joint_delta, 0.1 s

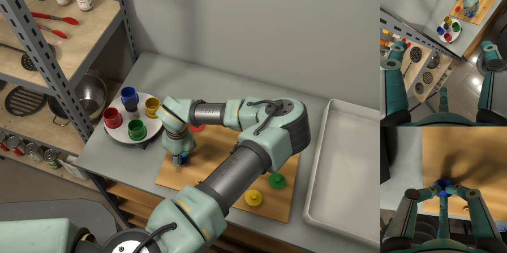R joints 88 52 -117 115 -125 76 -4, 417 -273 874, 0 0 -100, -66 -75 0, 10, tips 0 -14 146, 12 6 145, -11 6 146. L joints 89 49 -37 141 -118 113 -89, 373 135 1263, 46 -51 -73, -80 -60 -8, 142, tips 0 82 147, 71 -41 147, -71 -41 147. Torso joints 435. Base. Camera -30 -308 1784, 52 0 -86, -5 -100 -3

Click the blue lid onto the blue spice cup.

R532505506516519528488490t500508496i490494494m510493494 B500500500
